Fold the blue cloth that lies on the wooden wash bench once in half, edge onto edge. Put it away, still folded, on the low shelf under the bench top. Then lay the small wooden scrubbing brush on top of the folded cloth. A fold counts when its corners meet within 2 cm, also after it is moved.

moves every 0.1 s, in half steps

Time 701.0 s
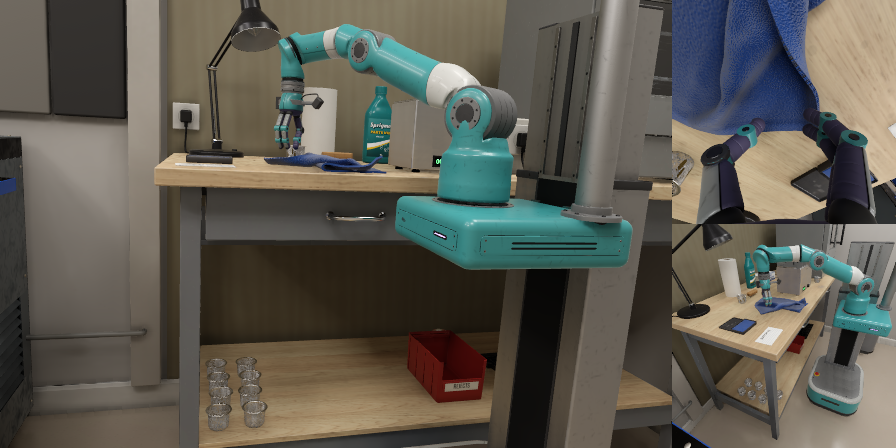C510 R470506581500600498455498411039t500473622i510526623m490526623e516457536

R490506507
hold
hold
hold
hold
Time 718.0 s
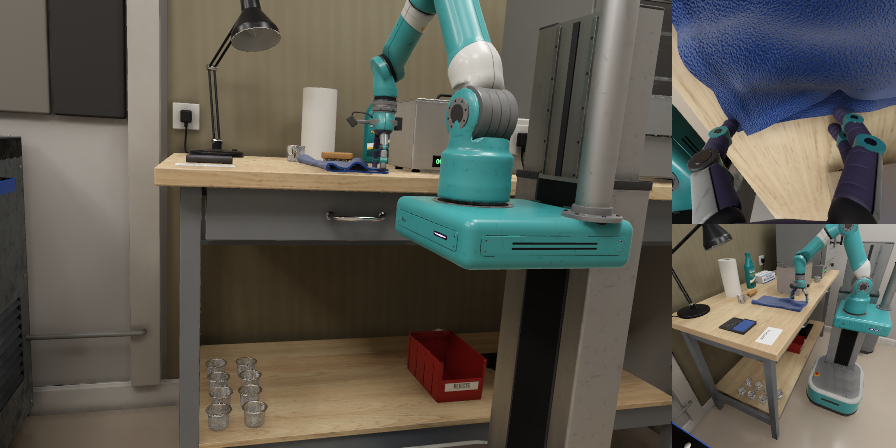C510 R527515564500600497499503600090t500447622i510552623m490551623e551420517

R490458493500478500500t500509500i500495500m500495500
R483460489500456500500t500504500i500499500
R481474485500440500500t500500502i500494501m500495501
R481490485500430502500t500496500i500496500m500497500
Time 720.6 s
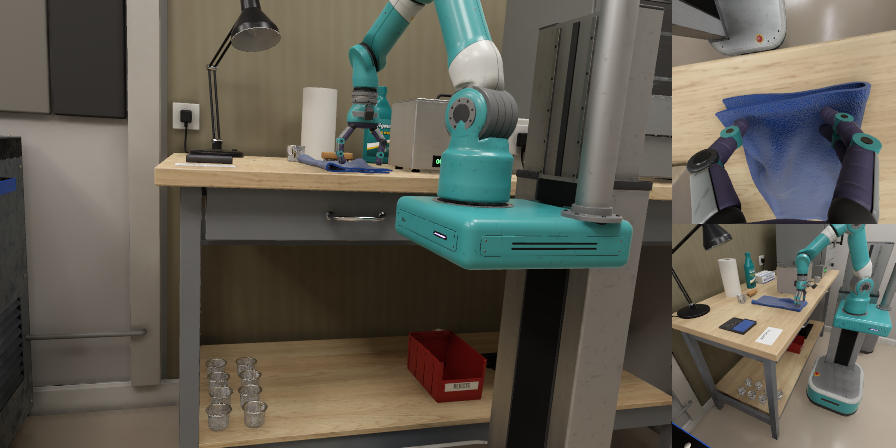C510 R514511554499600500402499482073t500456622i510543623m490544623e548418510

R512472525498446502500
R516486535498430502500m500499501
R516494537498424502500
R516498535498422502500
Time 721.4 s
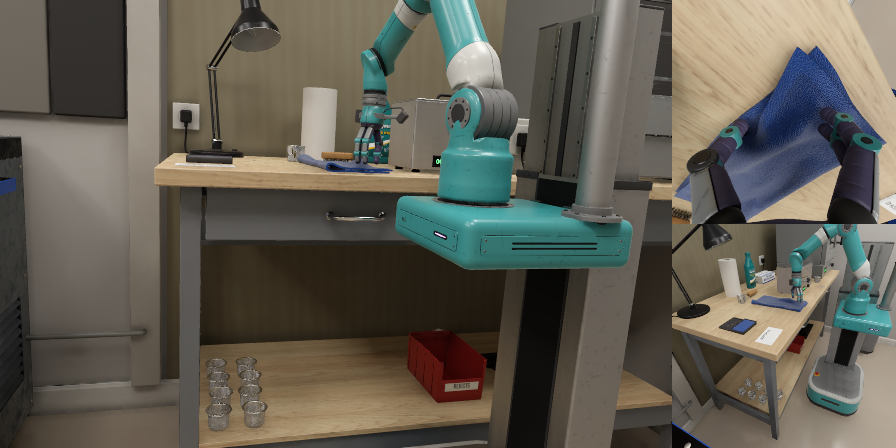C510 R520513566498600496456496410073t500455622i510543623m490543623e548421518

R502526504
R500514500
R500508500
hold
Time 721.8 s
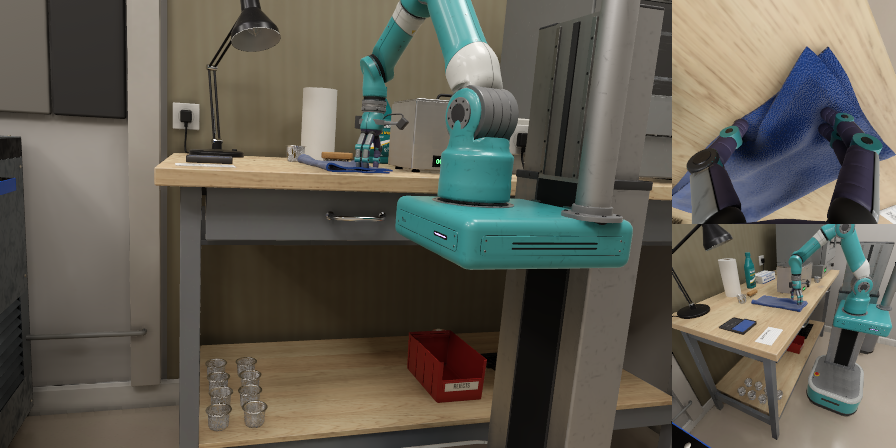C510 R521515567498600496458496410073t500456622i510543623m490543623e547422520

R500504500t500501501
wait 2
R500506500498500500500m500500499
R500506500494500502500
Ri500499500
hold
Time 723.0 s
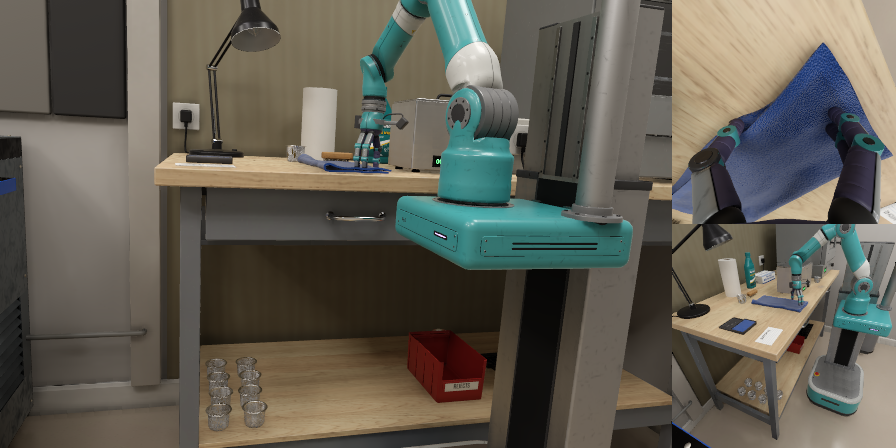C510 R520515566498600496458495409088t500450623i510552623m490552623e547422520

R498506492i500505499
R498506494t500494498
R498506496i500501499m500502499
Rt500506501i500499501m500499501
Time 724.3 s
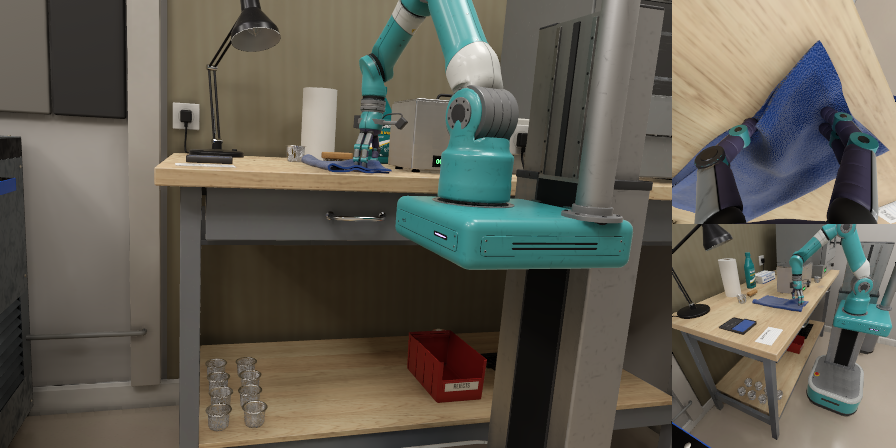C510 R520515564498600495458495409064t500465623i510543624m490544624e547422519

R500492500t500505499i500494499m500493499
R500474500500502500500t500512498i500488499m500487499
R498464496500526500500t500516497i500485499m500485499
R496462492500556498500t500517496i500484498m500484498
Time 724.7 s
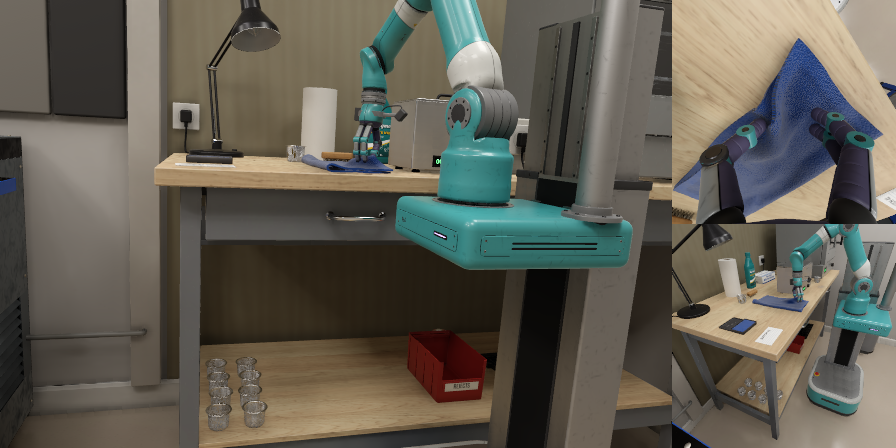C510 R519510564497600496446495416040t500477620i510531623m490531623e548420517

R493476490500578498500t500495501i500496500m500497500
R493490490500580498500
R496498494498550500500
hold
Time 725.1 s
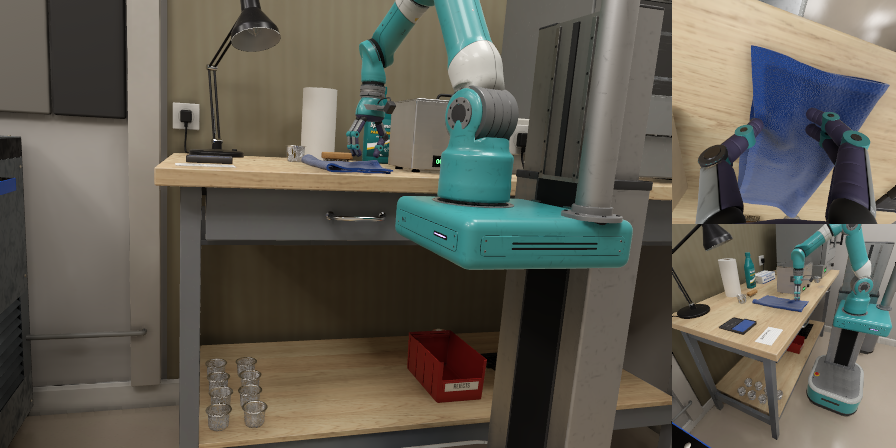C510 R518507562496600497415495447044t500471622i510529623m490529623e549419514

hold
R498500498500522500500
R498500494500546500500
R498500492500568500500
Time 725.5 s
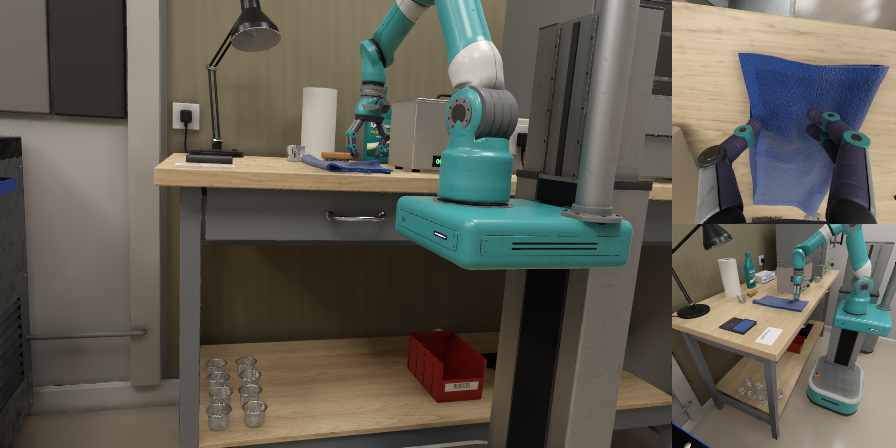C510 R518507562496600497405495468045t500470622i510529623m490530623e549419514

R495498490500584500500
R495498490500592498500
R495500490500592498500
R495500490500592500500
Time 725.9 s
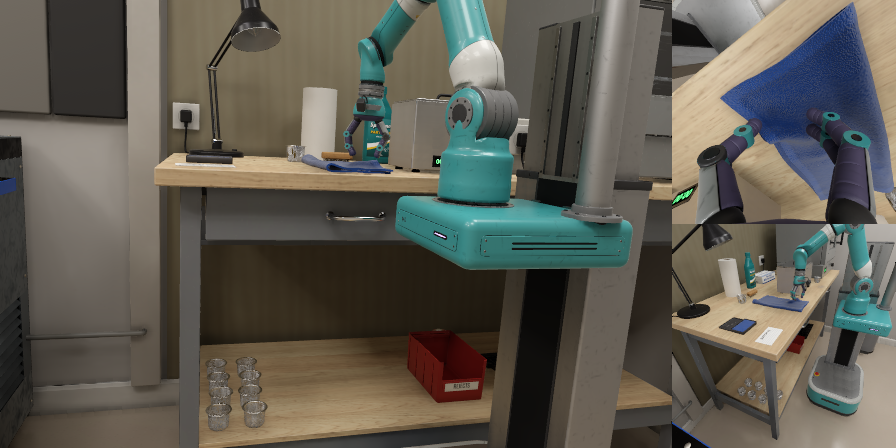C510 R517507560496600501406496534045t500470622i510529623m490530623e550418511

R493500490500592500500
R493500490500592500500
R495500490500588500500
R495498490500578500500
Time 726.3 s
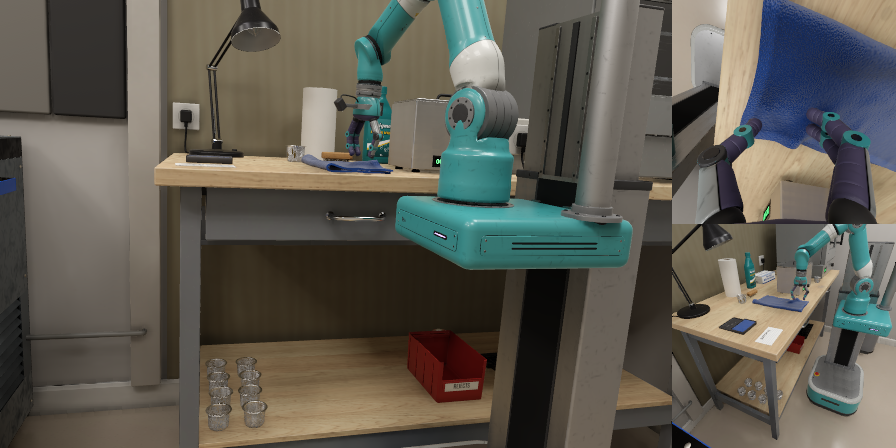C510 R516507558497600503446496584045t500470622i510529623m490530623e550417509

R498500494500564500500
R498500496500548498500
R498500496500532500500
R498500498500516500500
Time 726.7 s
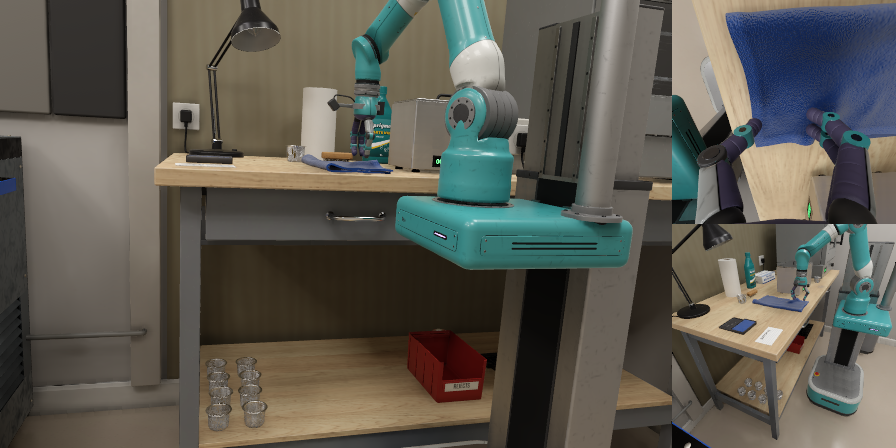C510 R515507557499600504475496597045t500470622i510529623m490530623e549417509

R500500500500506500500
hold
hold
R500516500
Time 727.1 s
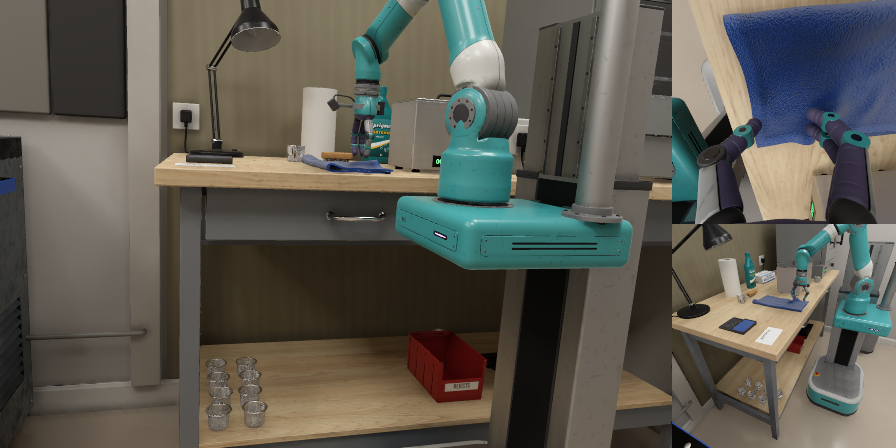C510 R515507557499600504476496597045t500470622i510529623m490530623e549417509

R500532502502500500500
R498534502
R498528500
R500520500
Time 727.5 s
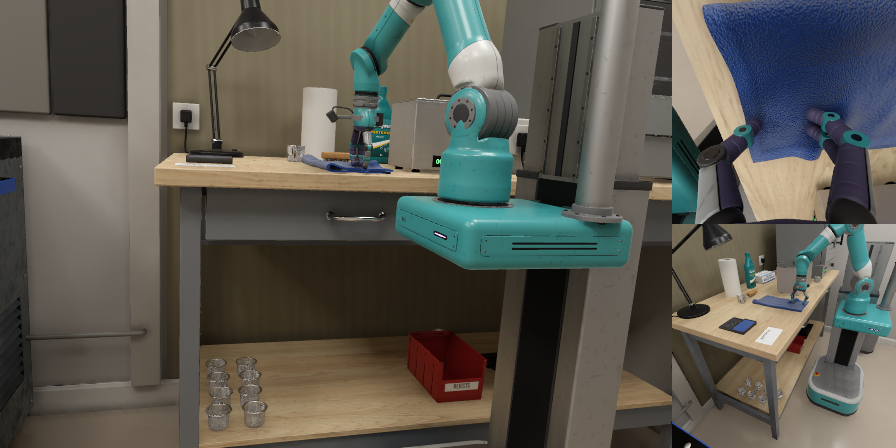C510 R515514557499600505476495597045t500470622i510529623m490530623e547419511

R500512502
R500508500
R500508500
Rt500499501
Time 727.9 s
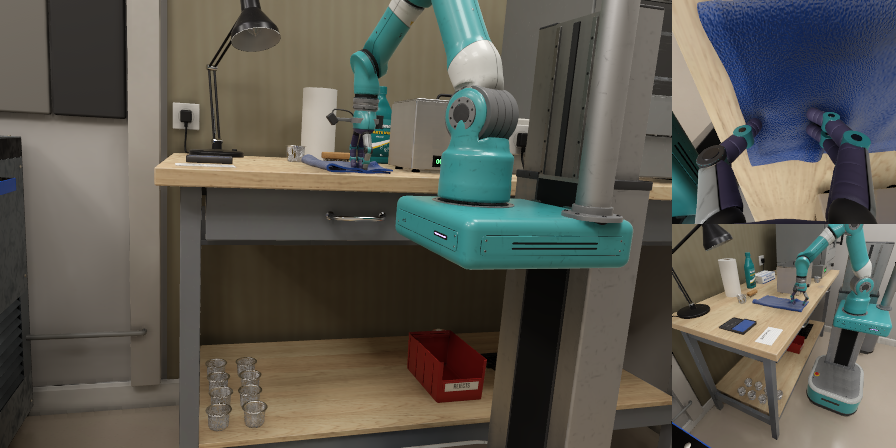C510 R515515557499600505476495597046t500470622i510529623m490530623e547419512

hold
Ri500501500
hold
Rt500504501i500496500m500496500
Rt500505500i500495500m500495500
R500504500m500495500
Rt500505500i500495500m500495500
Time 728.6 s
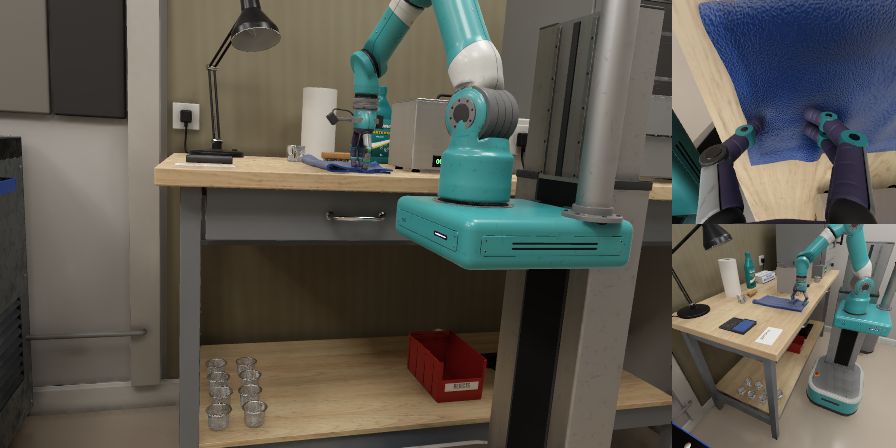C510 R515515557499600504476496597041t500472622i510526623m490527623e547419512

R500506502t500505500i500495500m500494500
Rt500505500i500495500
Rt500505500i500495500m500494500
Rt500505500i500495500m500494500
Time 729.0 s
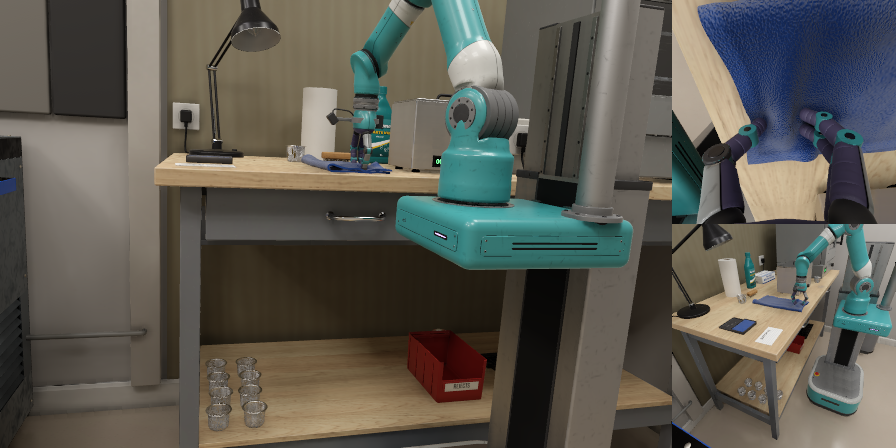C510 R515515557499600505476495597032t500475622i510522623m490522623e547419512

R500504500t500505500i500495500m500494500
Rt500505500i500494500m500494500
R500506500t500505500i500494500m500494500
Rt500505500i500494500m500494500
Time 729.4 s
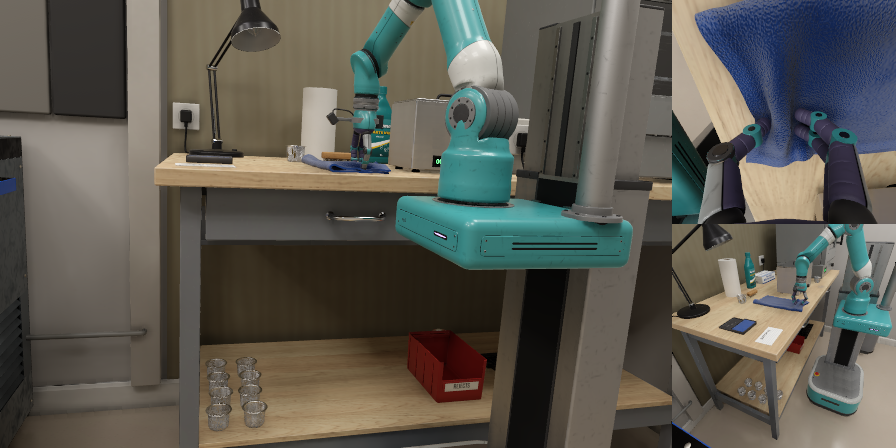C510 R515515557499600505476495597022t500480622i510517624m490516624e547419512

Rt500505500i500494499m500494499
Rt500505500i500494499m500493499
Rt500505500i500494499
Rt500505500i500495500m500494500
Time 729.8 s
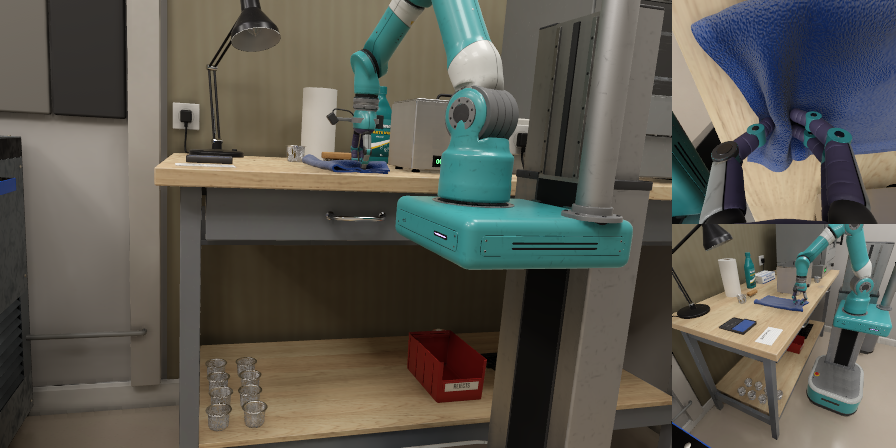C510 R515515557499600505476495597014t500483622i510512623m490511623e547419512

Rt500499500i500495500m500494500
Ri500494500
Rt500500499i500493499m500493499
R500506500500500500500i500493499m500492499
R500504498t500501500i500493499
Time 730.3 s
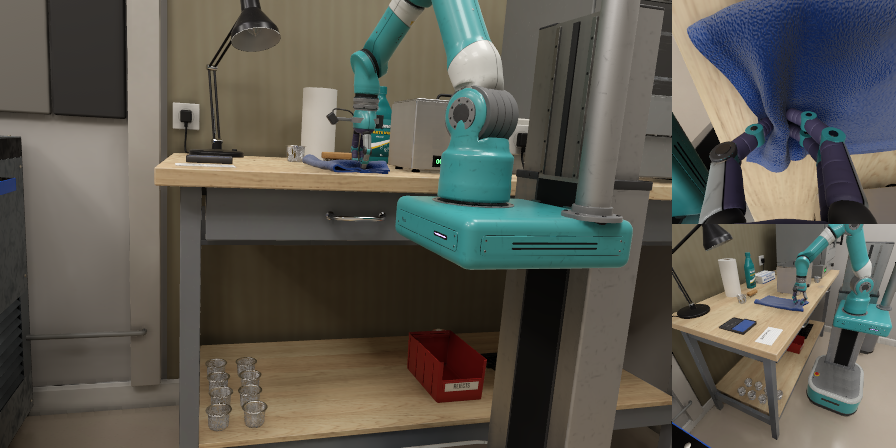C510 R515515557499600505476495597012t500482622i510508624m490508624e547419512

Rt500501500i500493499m500498499
R500506498t500501500i500492499
Ri500496499m500497499
Rt500509497i500491495m500490496
Rt500518493i500485492m500484493
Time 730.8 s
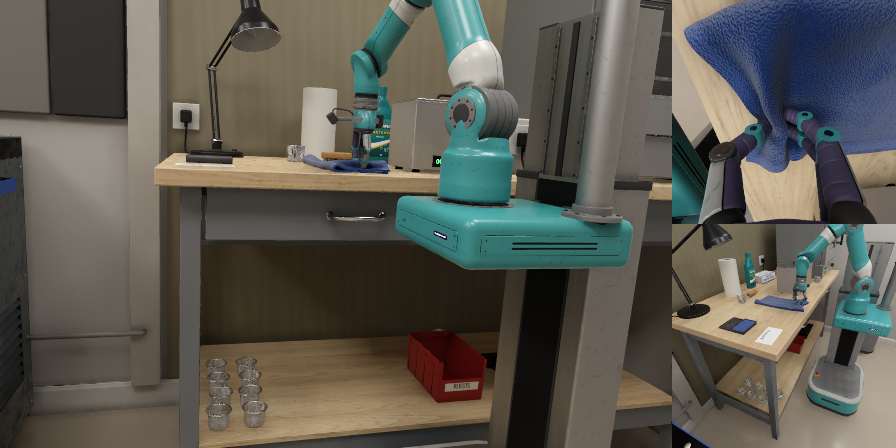C510 R515515558498600505476495597010t500481622i510506624m490506624e547419512

Rt500523489i500481489m500480489
Rm500483491
hold
Ri500484491
hold
R500502500
R500488498
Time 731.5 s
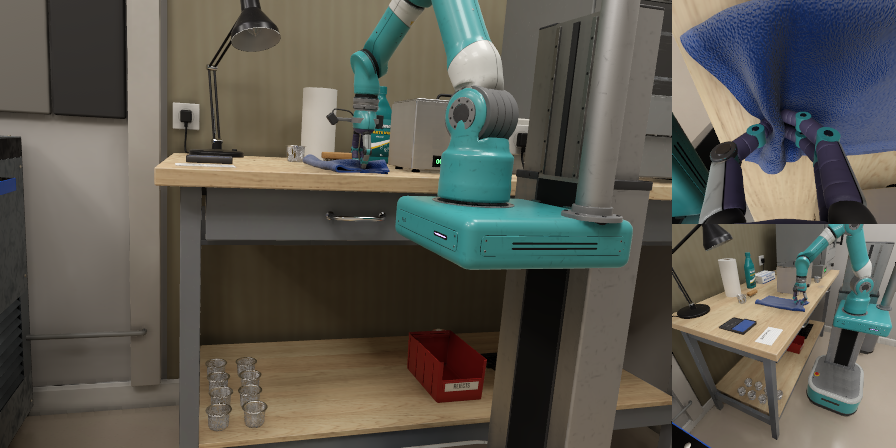C510 R515515557499600505476495597005t500484621i510503623m490503622e547419512

R500470498
R500450500
R500434498
R498420492
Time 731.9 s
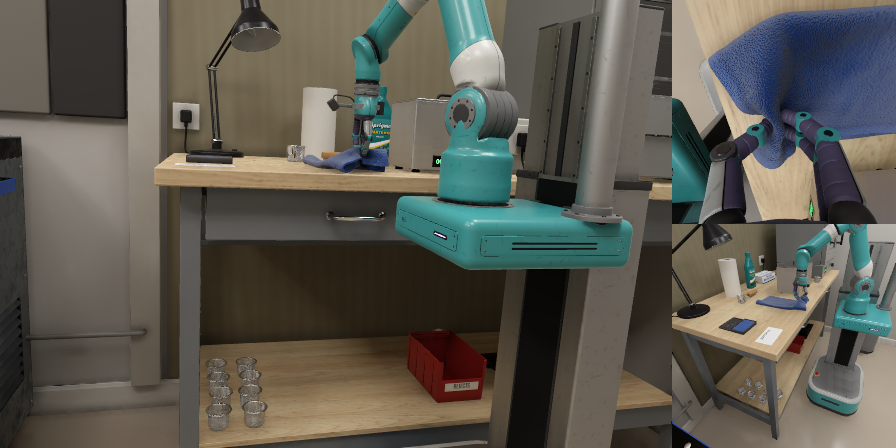C510 R515505557499600505476495597005t500484621i510503623m490503622e550417508

R493412484498500498500
R491406477496500498500
R486404471494498498500
R484406463494496498500
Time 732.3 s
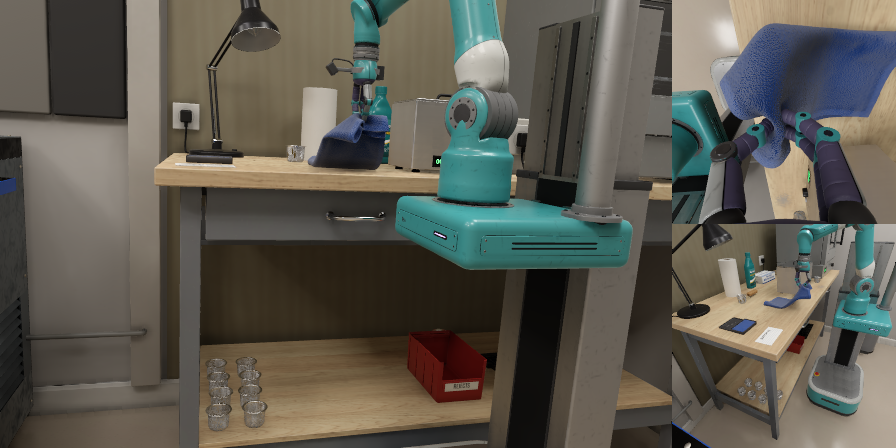C510 R513485552499600503475497597005t500484621i510503623m490503622e554414501

R479412453496492498500
R476424437496486498500
R473438423496480500500
R471458414496472500500
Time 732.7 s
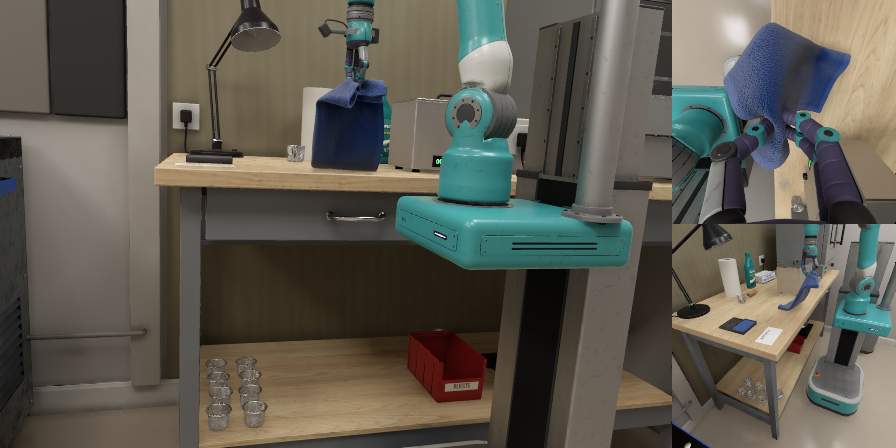C510 R508468539500600501466499594005t500484621i510503623m490503622e557413495

R469474408498466500500
R469488410498456500500
R471498418498448500500
R476508435498444500500
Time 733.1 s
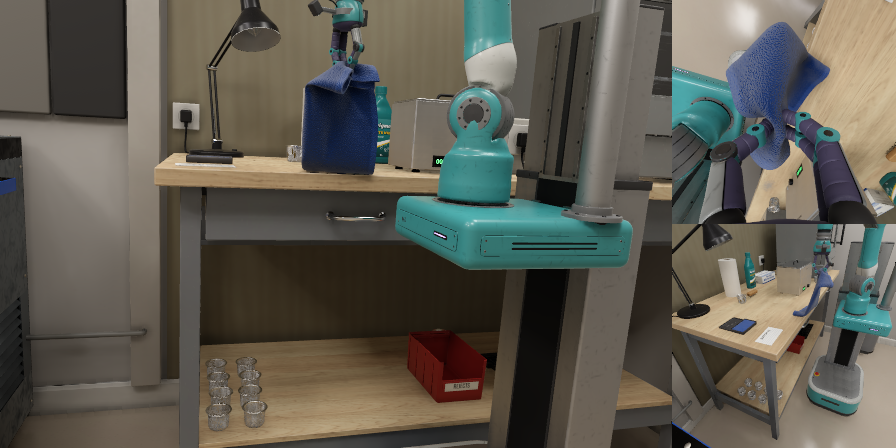C510 R502464521500600501439499579005t500484621i510503622m490503622e560413490

R483518451498442500500
R488522463498440500500
R488524469498442500500
R488524473500442500500
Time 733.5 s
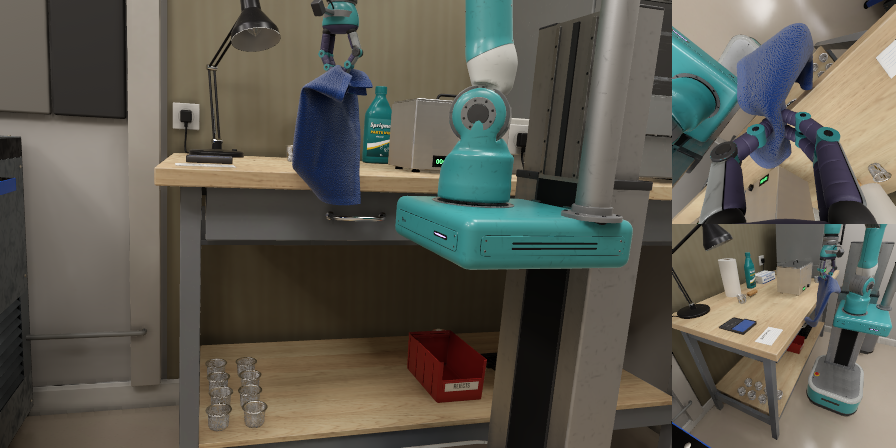C510 R498469512500600500411500546004t500484621i510503622m490503622e560413489

R488524471500442500500
R490522471498442500500
R488522473498442500500
R488524473500442500500
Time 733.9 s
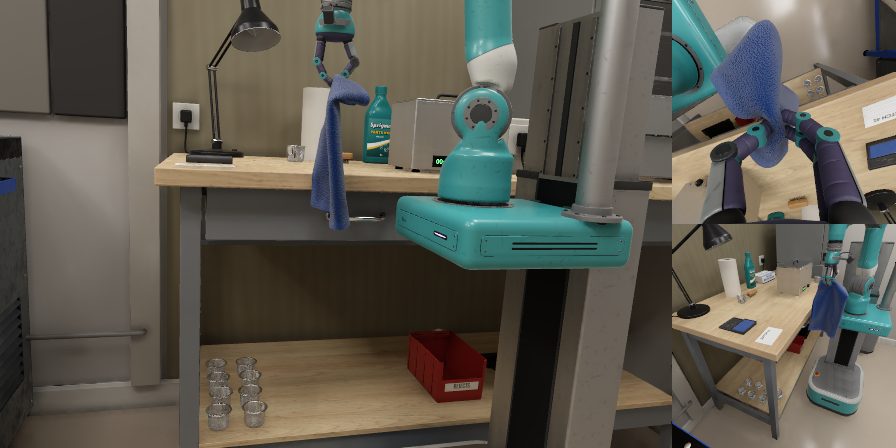C510 R496474506500600500400500505004t500484621i510503623m490503622e559413489

R488524471500444500500
R490520475500450500500t500520491
R493516480500460500500
R495510486498470500500
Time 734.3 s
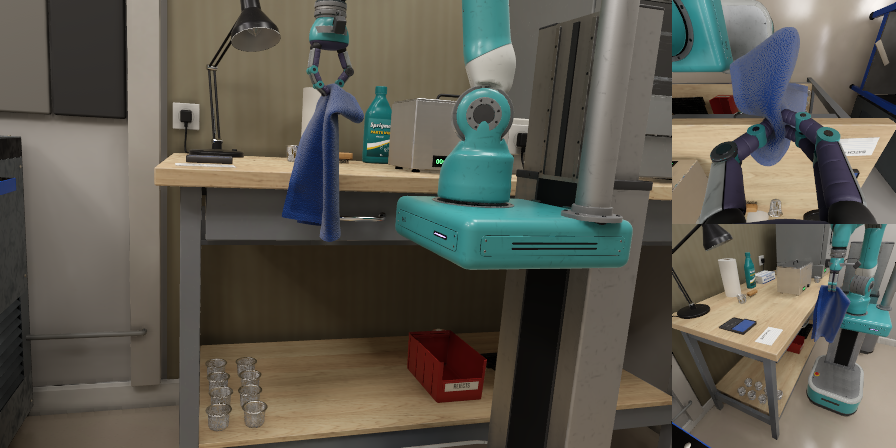C510 R494478500500600501405500468004t500484621i510503623m490503623e558413489

R497506490498480500500
R498504496500490500500
R498502498500496500500
R500500500
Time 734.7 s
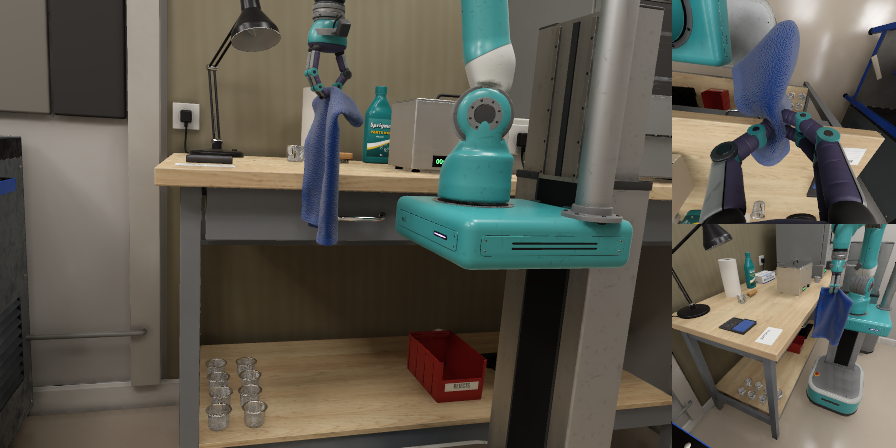C510 R493479499500600500409500459004t500485621i510503623m490503623e557413489

hold
hold
hold
hold
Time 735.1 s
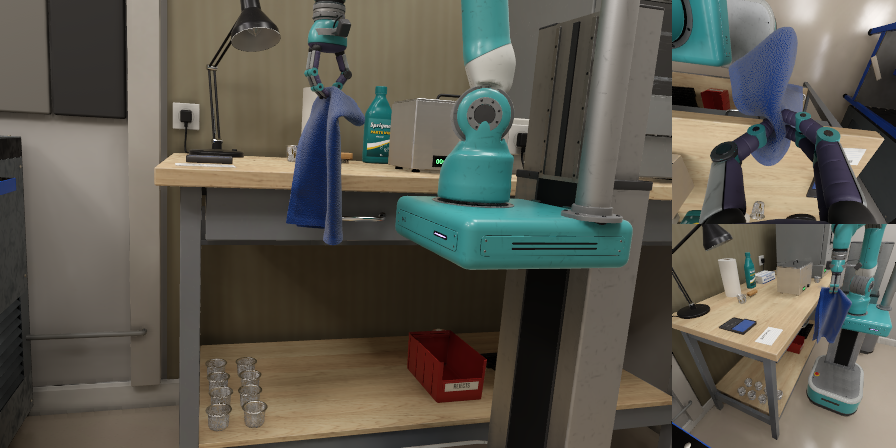C510 R493479499500600500409500459004t500485621i510503623m490503623e558413489

hold
hold
hold
hold
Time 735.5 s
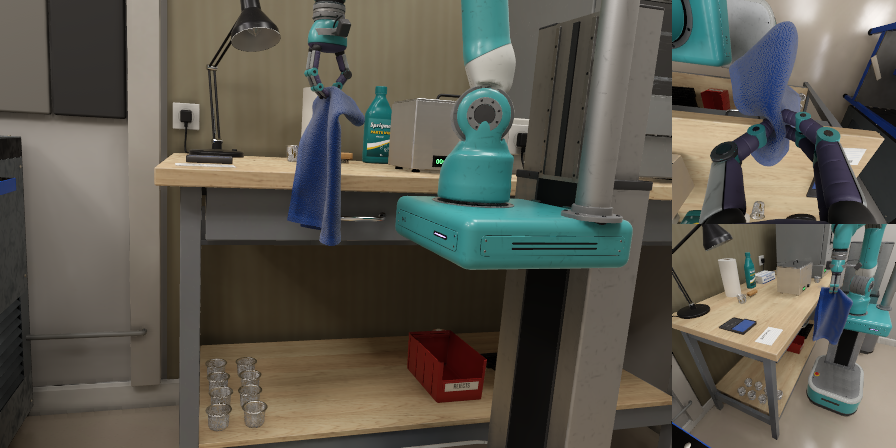C510 R493479499500600500409500459004t500485621i510503623m490503623e558413489

hold
hold
hold
hold
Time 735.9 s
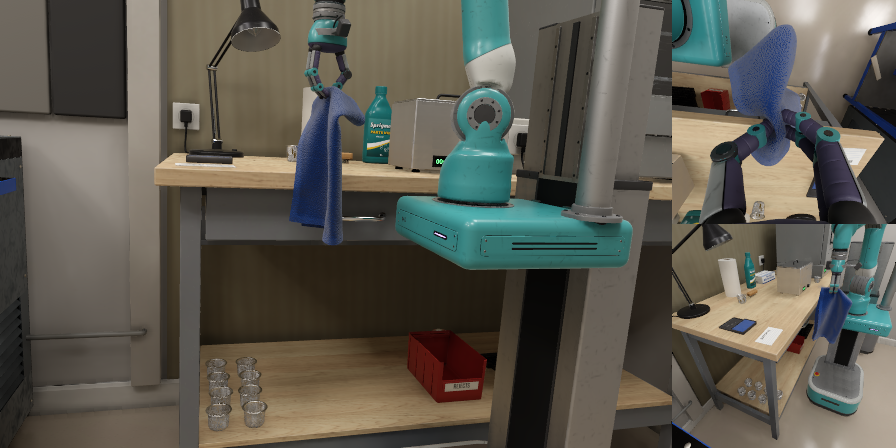C510 R493479499500600500409500459004t500485621i510503623m490503623e558413489

hold
hold
hold
hold
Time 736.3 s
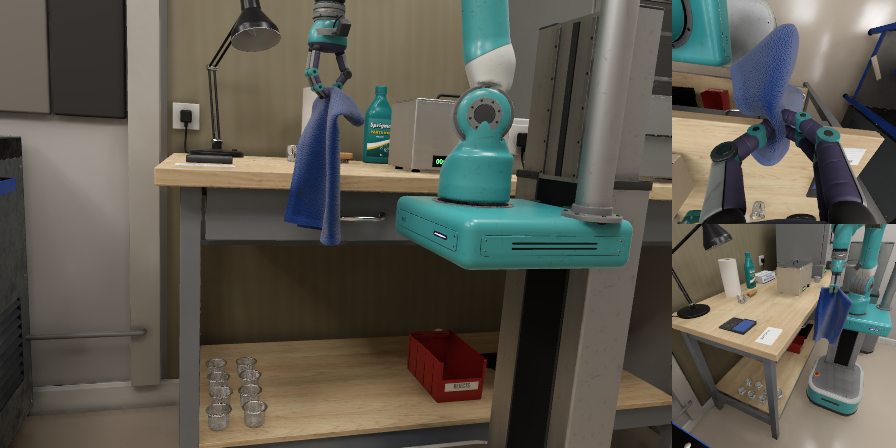C510 R493479499500600500409500459004t500485621i510503623m490503623e558413489

hold
hold
hold
hold
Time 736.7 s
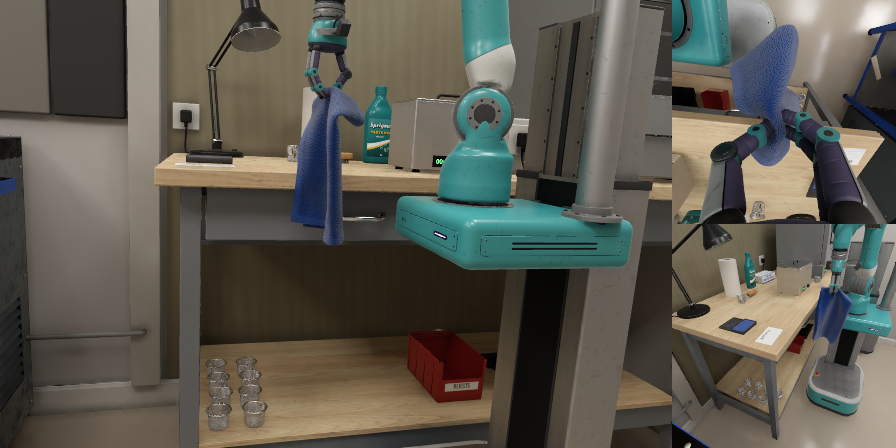C510 R493479499500600500409500459004t500485621i510503623m490503623e558413489

hold
hold
hold
hold
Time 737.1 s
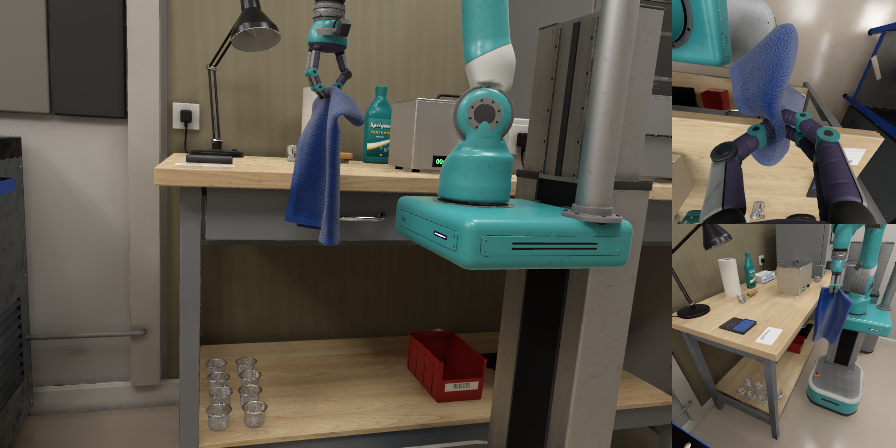C510 R493479499500600500409500459004t500485621i510503623m490503623e558413489

hold
hold
hold
hold
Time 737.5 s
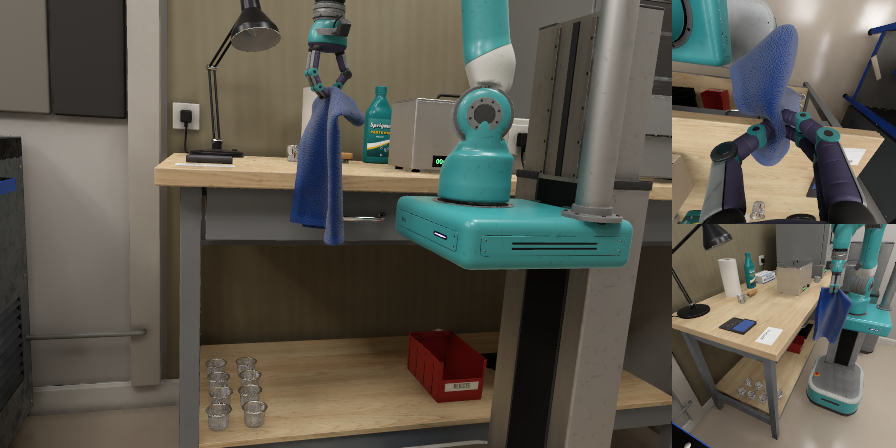C510 R493479499500600500409500459004t500485621i510503623m490503623e558413489

R500502500
R500506500e500506500
R500516500e500516500
R500524500e502528500
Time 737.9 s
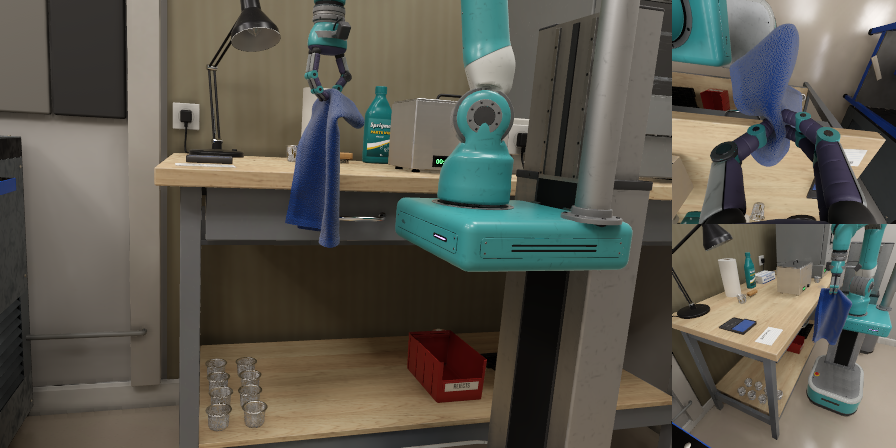C510 R493481499500600500409500459004t500485621i510503623m490503623e558414489

R500534500e502536500
R500540500e500540500
R500548500e500542500
R500554500e498542500
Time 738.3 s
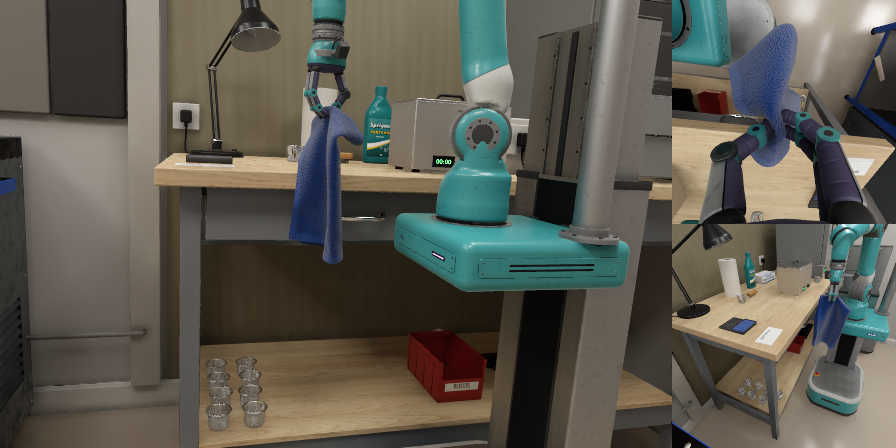C510 R493490499500600500409500459004t500485621i510503623m490503623e557423489

R500548500e500542500
R500542500e500542500
R500540500e502542500
R500542500e500542500
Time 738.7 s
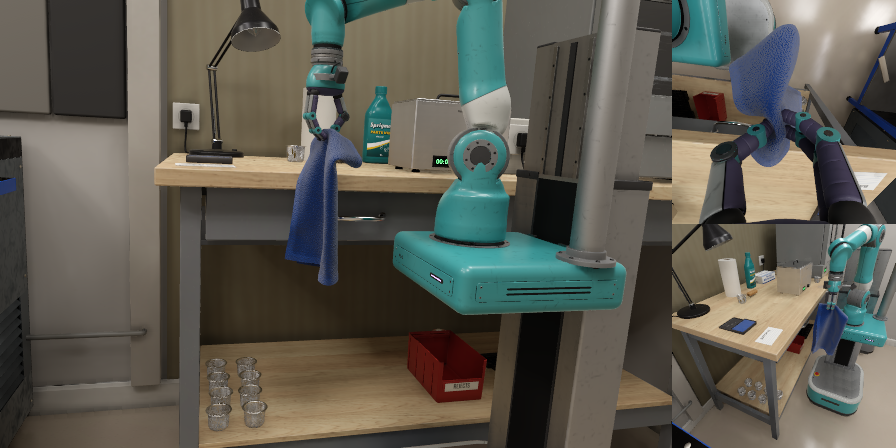C510 R493500499500600500409500459004t500485621i510503623m490503623e557432489

R500538500e500542500
R500540500e500542500
R500544500e500542500
R500542500e500542500
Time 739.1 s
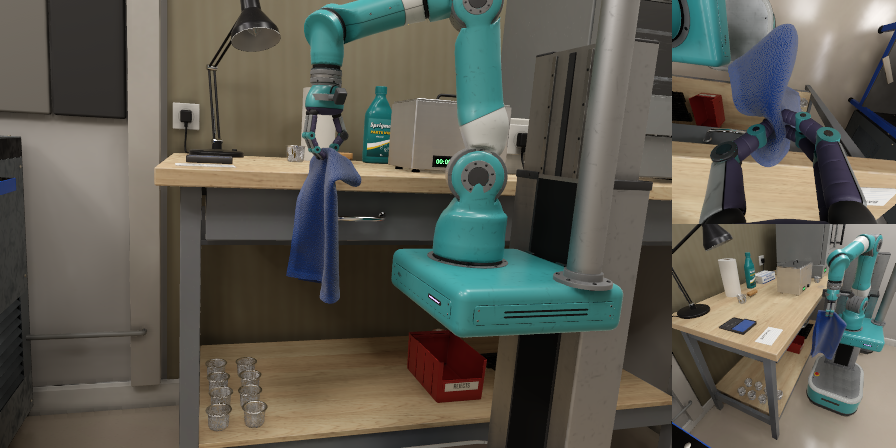C510 R493509499500600500409500459004t500485621i510503623m490503623e557441489

R500542500e500542500
R500540500e500542500
R500542500e500542500
R500538500e502542500
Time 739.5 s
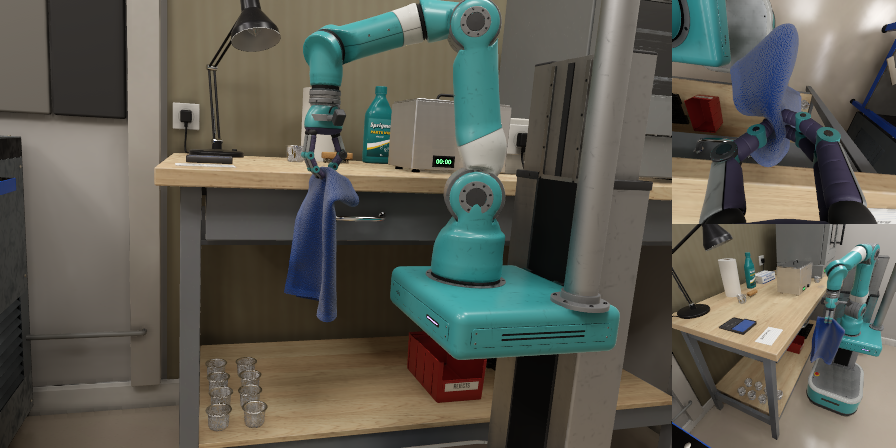C510 R493518499500600500409500459004t500485621i510503623m490503623e557450489

R500540500e502542500
R498542500e500542500
R498544500e500542500
R500540500e502542500
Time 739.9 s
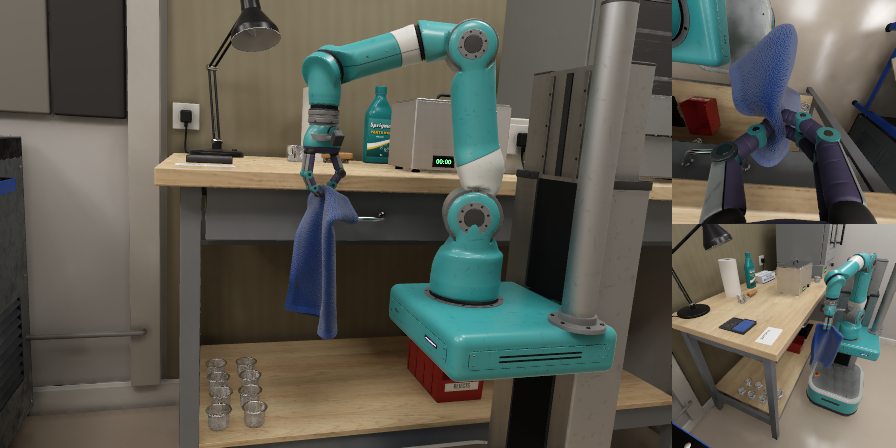C510 R493527499500600500409500459004t500485621i510503623m490503623e557459489

R500540500e502542500
R500542500e502542500
R500542500e502542500
R500540500e502542500
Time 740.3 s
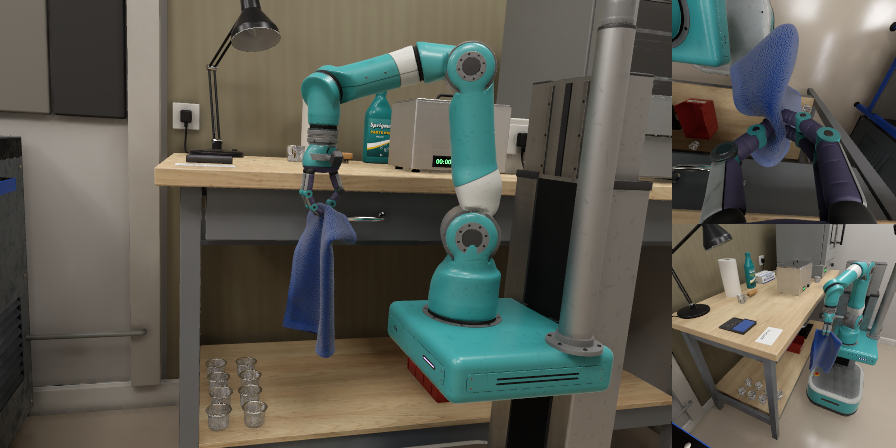C510 R493536499500600500409500459004t500485621i510503623m490503623e557468489

R500536500e502542500
R500530500e502542500
R500520500e502528500
Re502512500
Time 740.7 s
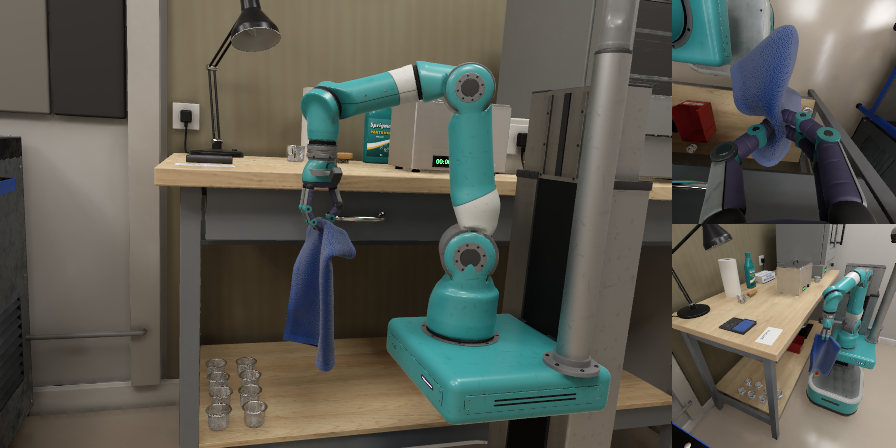C510 R493542499500600500409500459004t500485621i510503623m490503623e558476489

hold
hold
hold
hold
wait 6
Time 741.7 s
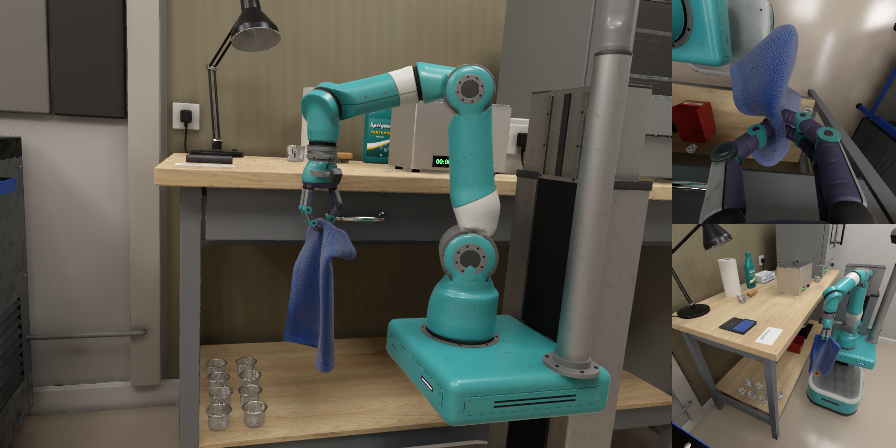C510 R493543499500600500409500459004t500485621i510503623m490503623e558477489

R500502500
R500510500e500508500
R500518500e500518500
R500526500e502530500
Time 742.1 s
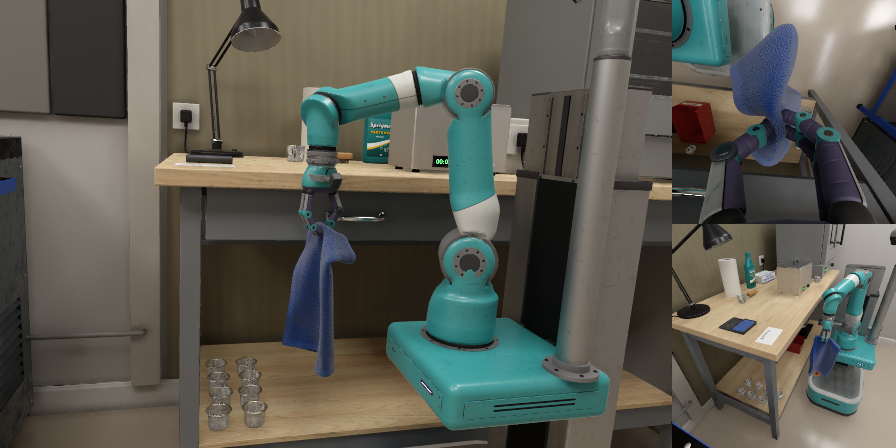C510 R493545499500600500409500459004t500485621i510503623m490503623e558478489

R500536500e502538500
R500544500e500542500
R500550500e500542500
R500552500e500542500
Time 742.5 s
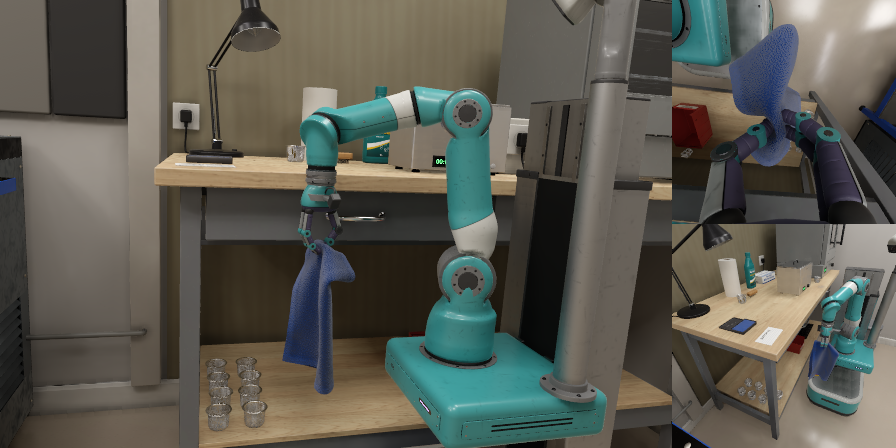C510 R493555499500600500409500459004t500485621i510503623m490503623e557487489

R500546500e500542500
R500544500e500542500
R500540500e500542500
R500540500e500542500
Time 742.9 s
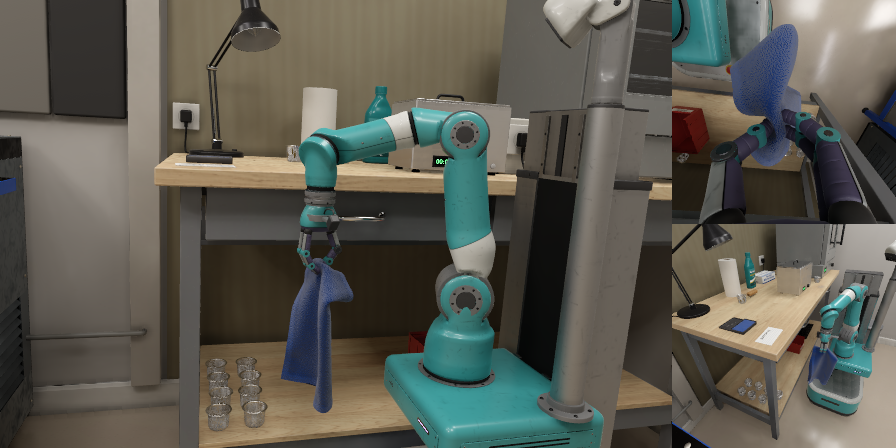C510 R493565499500600500409500459004t500485621i510503623m490503623e557496489

R500542500e500542500
R500542500e500542500
R500542500e500542500
R500540500e502542500
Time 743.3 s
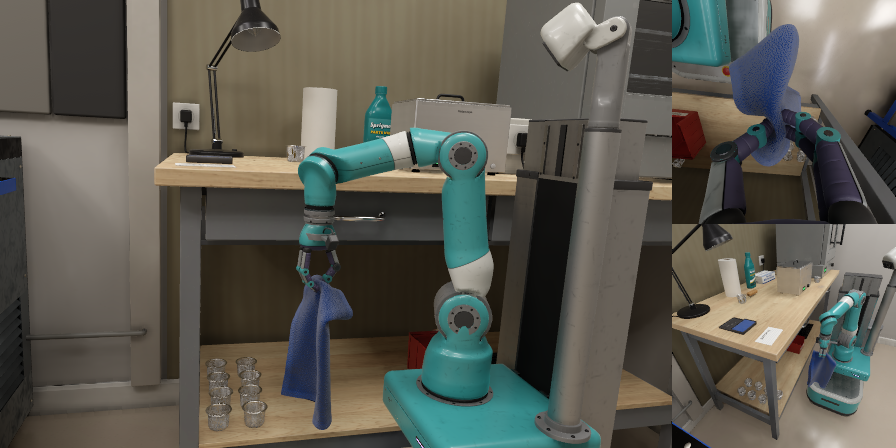C510 R493574499500600500409500459004t500485621i510503623m490503623e557505489

R500542500e500542500
R500540500e500542500
R500542500e500542500
R500542500e500542500
